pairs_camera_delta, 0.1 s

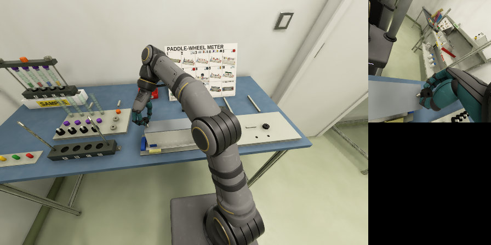R -144 -10 515, 0 68 73, -55 61 -57, 21, tips 11 22 104, 20 54 105, 5 58 106. Base. Head -7 47. Camera 529, 0 -68 -73

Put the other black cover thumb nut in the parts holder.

position x=+2 y=-1 z=-1 rotation rx=+0.0 ry=+0.5 rz=+0.5 grip=-14 thumb thumb_x=+1 thumb_y=+18 thumb_z=-5 index index_x=-1 index_y=-7 index_z=-2 middle middle_x=+0 middle_y=-11 middle_z=-4 | base forward=+0 left=+0 turn_left=+0.0
